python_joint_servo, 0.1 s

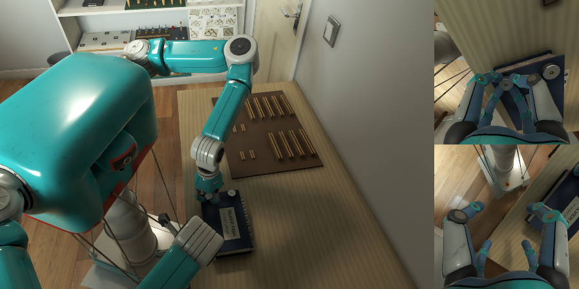R joints 69 53 -56 111 101 -95 53, 374 -167 882, -27 14 -95, 91 35 -20, 92, tips 0 -55 123, 50 0 123, 0 50 123, -50 0 123. L joints 100 33 -97 113 92 -66 -28, 353 49 818, -1 -1 -100, 59 81 -1, 18, tips 0 16 123, 17 0 123, 0 -16 123, -15 0 123. Torso joints 365. Base. Camera 526 -369 1549, -22 64 -74, 94 33 0
right.servo_j([1.203, 0.917, -0.980, 1.946, 1.766, -1.662, 0.920])
right.gripper.move(0.092)
right.move_thumb(0.000, -0.055, 0.123)
right.move_index(0.050, 0.000, 0.123)
right.move_middle(0.000, 0.050, 0.123)
right.move_ring(-0.050, 0.000, 0.123)
left.servo_j([1.740, 0.575, -1.688, 1.967, 1.603, -1.145, -0.491])
left.gripper.move(0.018)
left.move_thumb(0.000, 0.016, 0.123)
left.move_index(0.017, 0.000, 0.123)
left.move_middle(0.000, -0.016, 0.123)
left.move_ring(-0.015, 0.000, 0.123)
torso.move(0.365)
base.move(0.000, 0.000, 0.000)

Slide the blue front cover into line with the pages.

right.servo_j([1.212, 0.770, -0.987, 1.684, 1.843, -1.658, 0.881])
right.gripper.move(0.075)
right.move_thumb(0.000, -0.048, 0.123)
right.move_index(0.038, 0.000, 0.123)
right.move_middle(0.000, 0.038, 0.123)
right.move_ring(-0.038, 0.000, 0.123)
left.servo_j([1.739, 0.578, -1.689, 1.970, 1.605, -1.146, -0.487])
left.gripper.move(0.003)
left.move_thumb(0.001, -0.004, 0.111)
left.move_index(-0.013, 0.000, 0.103)
left.move_middle(0.004, 0.012, 0.104)
left.move_ring(0.010, 0.000, 0.106)
